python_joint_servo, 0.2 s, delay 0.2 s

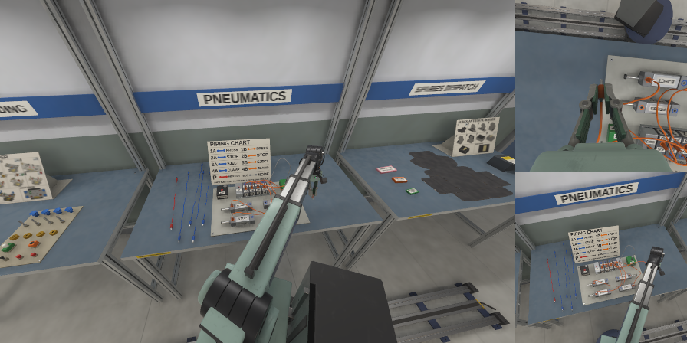R joints 103 93 105 106 -13 -105 -47, -140 -596 165, -16 24 -96, 85 53 -1, 10. Torso joints 712. Base. Camera -23 88 852, 20 -74 -65, -96 -27 0
arm.servo_j([1.802, 1.631, 0.105, 0.106, -0.223, -1.832, -0.823])
arm.gripper.move(0.010)
torso.move(0.712)
base.move(0.000, 0.000, 0.000)

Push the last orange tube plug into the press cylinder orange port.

arm.servo_j([1.779, 1.697, 0.072, 0.072, 0.014, -1.637, -0.333])
arm.gripper.move(0.000)
